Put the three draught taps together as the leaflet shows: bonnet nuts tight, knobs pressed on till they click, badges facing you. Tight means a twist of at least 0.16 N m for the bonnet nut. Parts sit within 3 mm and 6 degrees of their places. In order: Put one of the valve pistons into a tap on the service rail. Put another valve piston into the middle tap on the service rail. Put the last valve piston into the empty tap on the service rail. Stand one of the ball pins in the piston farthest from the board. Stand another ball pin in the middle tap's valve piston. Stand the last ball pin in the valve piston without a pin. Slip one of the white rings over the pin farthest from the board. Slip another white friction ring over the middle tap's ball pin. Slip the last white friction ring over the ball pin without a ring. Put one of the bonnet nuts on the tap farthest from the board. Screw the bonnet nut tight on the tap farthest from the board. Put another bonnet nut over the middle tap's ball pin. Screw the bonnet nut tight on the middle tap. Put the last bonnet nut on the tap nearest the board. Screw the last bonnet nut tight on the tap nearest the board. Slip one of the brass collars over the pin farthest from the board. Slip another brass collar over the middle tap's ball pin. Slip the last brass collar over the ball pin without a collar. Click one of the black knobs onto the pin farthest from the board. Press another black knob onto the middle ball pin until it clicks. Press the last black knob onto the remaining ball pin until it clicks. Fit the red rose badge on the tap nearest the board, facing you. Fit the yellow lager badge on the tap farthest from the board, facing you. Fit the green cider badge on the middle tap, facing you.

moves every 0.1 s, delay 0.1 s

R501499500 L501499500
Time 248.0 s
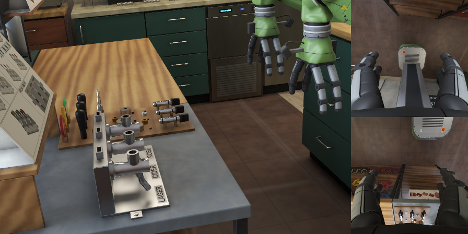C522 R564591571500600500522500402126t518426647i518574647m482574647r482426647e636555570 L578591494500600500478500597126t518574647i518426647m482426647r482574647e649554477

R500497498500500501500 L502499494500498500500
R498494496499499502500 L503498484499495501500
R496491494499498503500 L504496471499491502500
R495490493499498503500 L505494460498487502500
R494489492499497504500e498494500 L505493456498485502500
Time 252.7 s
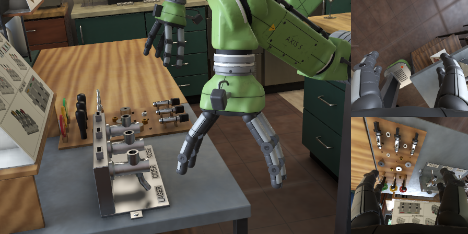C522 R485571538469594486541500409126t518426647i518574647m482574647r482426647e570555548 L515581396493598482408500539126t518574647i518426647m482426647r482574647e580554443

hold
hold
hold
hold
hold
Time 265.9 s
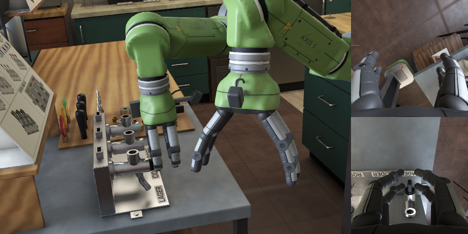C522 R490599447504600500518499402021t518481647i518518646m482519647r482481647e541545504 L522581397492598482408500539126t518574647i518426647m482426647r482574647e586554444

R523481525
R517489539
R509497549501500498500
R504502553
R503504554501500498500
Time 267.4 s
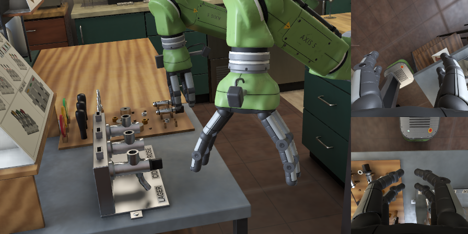C522 R499597524508600500518499402021t518481647i518518646m482519647r482481647e566555545 L522581397492598482408500539126t518574647i518426647m482426647r482574647e586554444

R503503553501500498500
R503505553
R503512547
R503519537502500499500
R502519522
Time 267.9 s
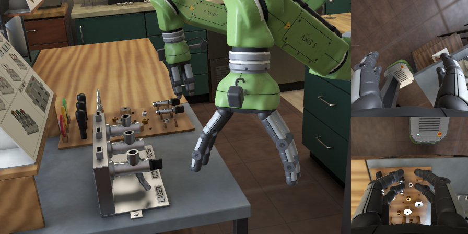C522 R500601550511599500518499402021t518481647i518518646m482519647r482481647e569556550 L522581397492598482408500539126t518574647i518426647m482426647r482574647e586554444

R502516509
R501510502
R501503500
hold
hold
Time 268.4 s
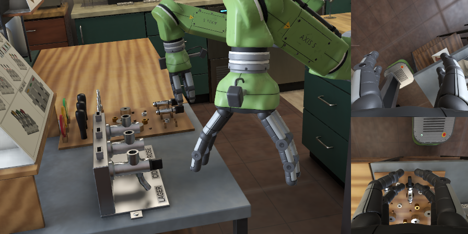C522 R500607554511599502518500402021t518481647i518518646m482519647r482481647e569559550 L522581397492598482408500539126t518574647i518426647m482426647r482574647e586554444

R502508500
R502515500500501501500
R501516500
R501513500
R501507500
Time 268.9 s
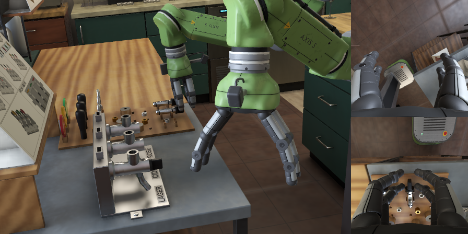C522 R501613554511599502517500401021t518481647i518518646m482519647r482481647e570562550 L522581397492598482408500539126t518574647i518426647m482426647r482574647e586554444

hold
hold
Rt500504500i500497500m500497500r500503500
Rt500506500i500495500m500495500r500505500
Rt500506500m500495500r500505500
Rt500506500i500495500m500495500r500505500
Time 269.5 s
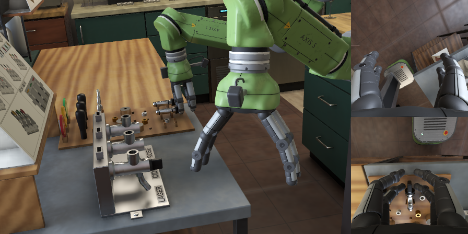C522 R501614554510599502517500401013t518486647i518515647m482516647r482485647e571562550 L522581397492598482408500539126t518574647i518426647m482426647r482574647e586554444

Rt500506500i500495500m500495500r500505500
Rt500506500i500495500m500495500r500505500
Rt500505500i500495500m500498500r500501500
Ri500495500m500500499
Rt500501499i500499499m500497499r500503499
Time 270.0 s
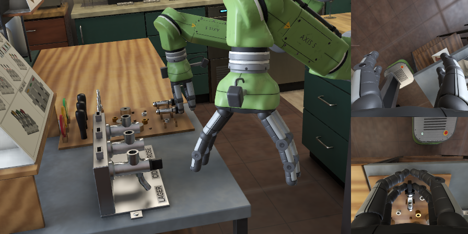C522 R501614554510599502517500401000t518494647i518509647m482512647r482488647e571562550 L522581397492598482408500539126t518574647i518426647m482426647r482574647e586554444

Rt500508495i500489494m500486494r500514494
Rt500519489i500475485m500472485r500528485
Rt500527482i500463474m500460473r500540473
Rt500528481i500462471m500459470r500542470
R501498501m500459471
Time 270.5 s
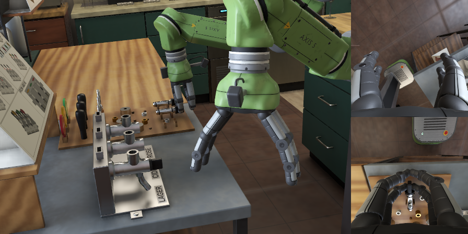C522 R501614554510599502517500401000t518497645i518506645m482510646r482490646e571562550 L522581397492598482408500539126t518574647i518426647m482426647r482574647e586554444

R501490500i500462472
R501481498
R502475488
R504475476
R505484463500499501500
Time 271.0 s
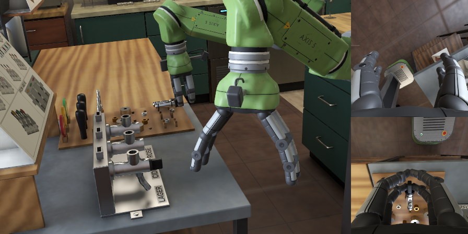C522 R501607552510599502517500401000t518497645i518506645m482510646r482490646e570560549 L522581397492598482408500539126t518574647i518426647m482426647r482574647e586554444

R506494454
R506498451499500501500
R506499450
R506498450
R506498450499500501500
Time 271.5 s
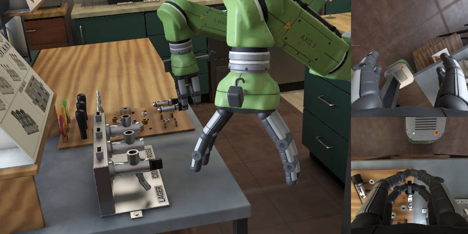C522 R505603525508600502518501402000t518497645i518506645m482510646r482490646e570560545 L522581397492598482408500539126t518574647i518426647m482426647r482574647e586554444

R506499450498500502500
R507499450
R507498450
R506498450499500501500
R505498450498500502500
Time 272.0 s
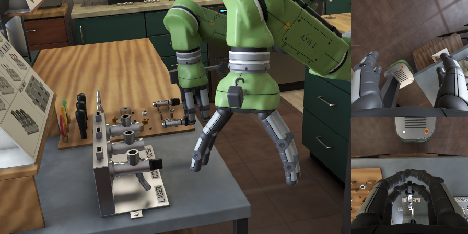C522 R508602497506600502518501402000t518497645i518506645m482509646r482490646e565561537 L522581397492598482408500539126t518574647i518426647m482426647r482574647e586554444

R503498451
R493498459
R483498470499501501500
R481498483
R484498494
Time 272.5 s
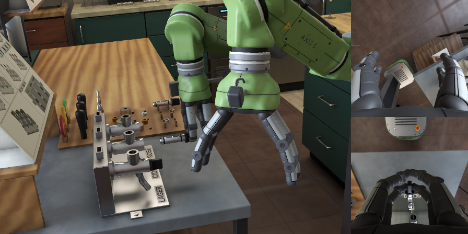C522 R505602475505600501517500401000t518497645i518506645m482509646r482490646e556560524 L522581397492598482408500539126t518574647i518426647m482426647r482574647e586554444

R491498500
hold
hold
hold
R500500501
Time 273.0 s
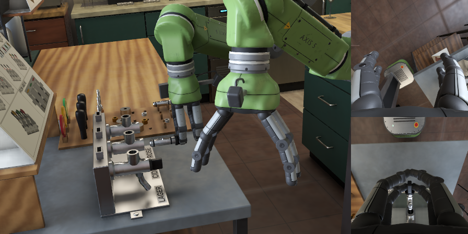C522 R502602474505600500517500401000t518497645i518506645m482509646r482490646e554559524 L522581397492598482408500539126t518574647i518426647m482426647r482574647e586554444

hold
R497499500
R493498500499499501500
R491498500
R492499500
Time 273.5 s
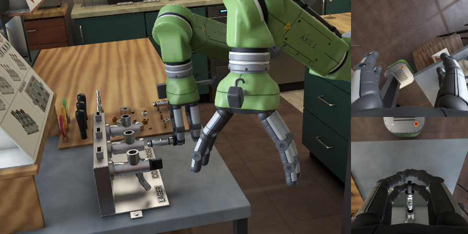C522 R499602474504600500518499402000t518497645i518506645m482509646r482490646e552559523 L522581397492598482408500539126t518574647i518426647m482426647r482574647e586554444

R493499500
R493499500
R495499500500500501500
hold
hold
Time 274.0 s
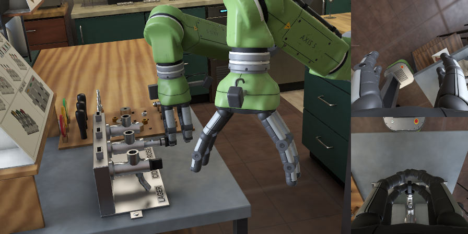C522 R495602473504600500518499402000t518497645i518506645m482509646r482490646e550558522 L522581397492598482408500539126t518574647i518426647m482426647r482574647e586554444

R493499500
R485499499
R479498497
R478499497
R482499498
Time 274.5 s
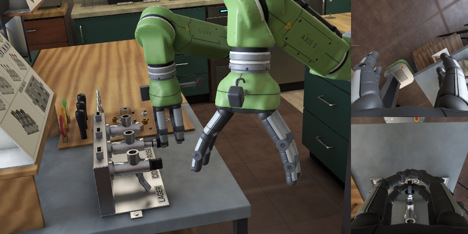C522 R488602472504600500518499402000t518497645i518506645m482509646r482490646e544554519 L522581397492598482408500539126t518574647i518426647m482426647r482574647e586554444

R488499499t500526482m500460472r500540471
R495498500t500517489i500472482m500470481r500531481
Rt500499497i500493495m500491494r500510494
Rt500486501i500510501m500507500r500493500
Rt500486502i500513502m500509501r500491501
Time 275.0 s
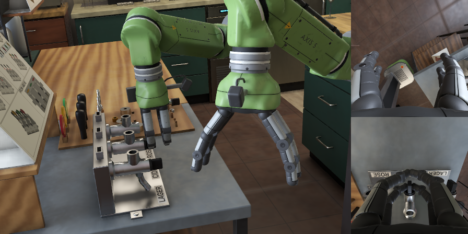C522 R484602471503600500518499402000t518494645i518506644m482511646r482489646e541553517 L522581397492598482408500539126t518574647i518426647m482426647r482574647e586554444

Rt500490502m500509501r500491501
Rm500505501r500495500
Rm500501500r500499500
hold
hold
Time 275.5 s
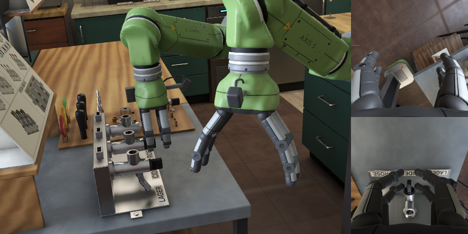C522 R483602471503600500518499402021t518482647i518518647m482519647r482481647e541553517 L522581397492598482408500539126t518574647i518426647m482426647r482574647e586554444

hold
hold
R507493502
R515485505
R521480512
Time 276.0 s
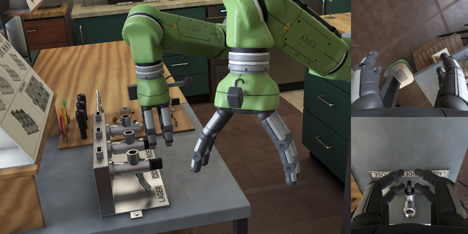C522 R486599472503600500518499402021t518482647i518518647m482519646r482481647e544554519 L522581397492598482408500539126t518574647i518426647m482426647r482574647e586554444

R523480521
R517488534501500499500
R509497546501500498500
R505502551
R504503551501500498500
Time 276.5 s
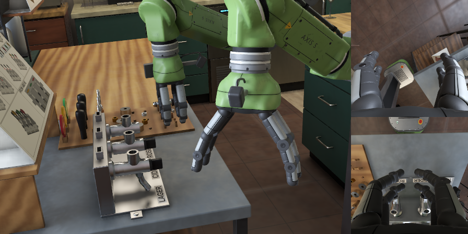C522 R493594491504600499518499402021t518482647i518519647m482519646r482481647e553556530 L522581397492598482408500539126t518574647i518426647m482426647r482574647e586554444

R504503551501500498500
R504503551501500498500
R504503551501500498500
R505503551
R505503551502500499500
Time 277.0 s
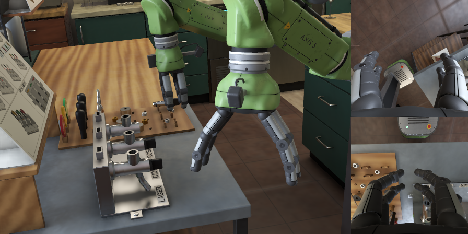C522 R495595518507600500518498402021t518482647i518519647m482519646r482481647e560556542 L522581397492598482408500539126t518574647i518426647m482426647r482574647e586554444

R504503551502500498500
R504504551
R504504551
R505503551501500499500
R505502551
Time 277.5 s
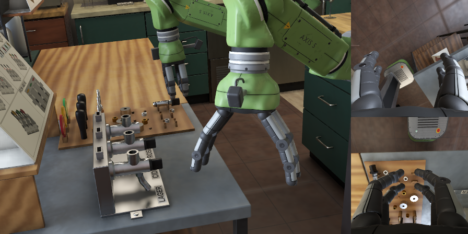C522 R496597546509600500517499402021t518482647i518519647m482519646r482481647e565555549 L522581397492598482408500539126t518574647i518426647m482426647r482574647e586554444

R505503551502500498500
R504504549
R503511542
R503519532
R502520519
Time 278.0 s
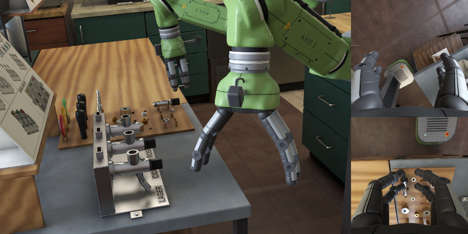C522 R497602570511599501517499402021t518482647i518519647m482519646r482481647e564556553 L522581397492598482408500539126t518574647i518426647m482426647r482574647e586554444

R502516507501500500500
R501508501
hold
hold
hold
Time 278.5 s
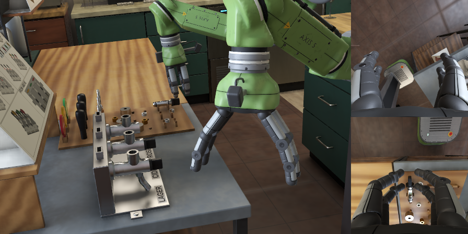C522 R497607571511599502517500402021t518482647i518519647m482519646r482481647e565558553 L522581397492598482408500539126t518574647i518426647m482426647r482574647e586554444

hold
hold
R501500500
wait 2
R502508500
R502516500
R501516500
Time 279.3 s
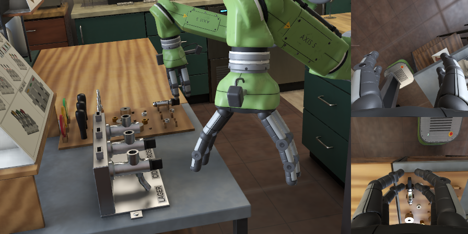C522 R498611571511599502517500401021t518482647i518519647m482519646r482481647e565560553 L522581397492598482408500539126t518574647i518426647m482426647r482574647e586554444

R501513500
R501508500
hold
hold
Rt500503500i500497500m500498500r500503500
Rt500505500i500495500m500495500r500505500
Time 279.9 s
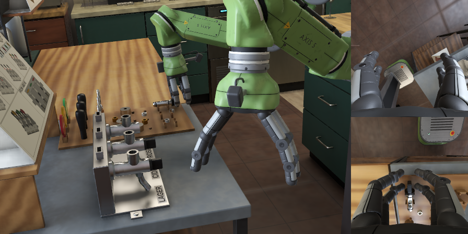C522 R498614571511599502517500402021t518482647i518518647m482519646r482481647e566562553 L522581397492598482408500539126t518574647i518426647m482426647r482574647e586554444

Rt500505500i500495500r500505500
Rt500505500i500495500m500495500r500505500
Rt500505500i500495500m500495500r500505500
Rt500505500i500495500m500495500r500505500
Rt500505500i500495500m500495500r500503500
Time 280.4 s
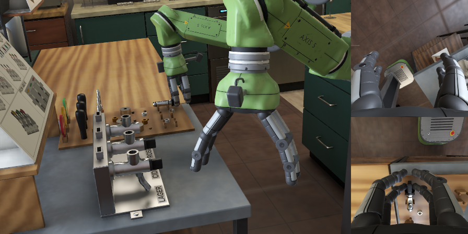C522 R498614571511599502517500402005t518490647i518511647m482512647r482488647e566562553 L522581397492598482408500539126t518574647i518426647m482426647r482574647e586554444

Rt500505500i500495500m500500499r500501499
Rt500501499i500498499m500497498r500504498
Rt500507496i500488494m500486494r500515494
Rt500517490i500475485m500472486r500529485
Rt500526483i500464473m500460473r500540472
